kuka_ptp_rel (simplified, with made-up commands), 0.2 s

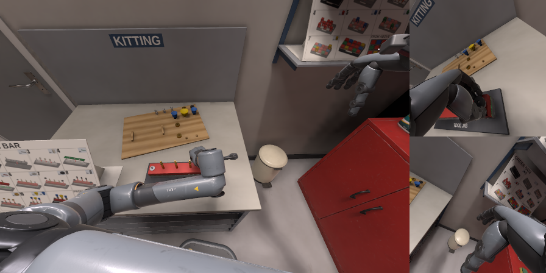R joints 53 105 -31 130 88 -70 50, 521 -297 1266, 0 0 -100, 100 0 0, 96, tips 17 -13 122, 29 106 123, 6 107 125, -18 107 121. L joints 21 30 -62 120 -4 -110 101, 441 79 930, 0 0 -100, -80 -60 0, 25, tips 16 -24 124, 25 -65 124, 6 -65 124, -13 -40 66. Torso joints 749. Base. Head 10 50. Camera 126 11 1500, 63 11 -77, 17 -98 0

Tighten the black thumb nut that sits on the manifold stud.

R: PTP_REL {A1 -0.09, A2 0.13, A3 -0.03, A4 -0.09, A5 0.10, A6 0.18, A7 -0.15}
L: PTP_REL {A1 0.81, A2 10.14, A3 -1.98, A4 5.94, A5 3.58, A6 14.68, A7 -11.63}
L: GRIP(0.0)
L: SET_thumb({thumb_x 2.2, thumb_y -23.1, thumb_z -8.0})
L: SET_index({index_x -0.8, index_y 9.0, index_z -3.5})
L: SET_middle({middle_x 0.0, middle_y 9.0, middle_z -4.5})
L: SET_ring({ring_x 0.1, ring_y 0.0, ring_z -2.6})
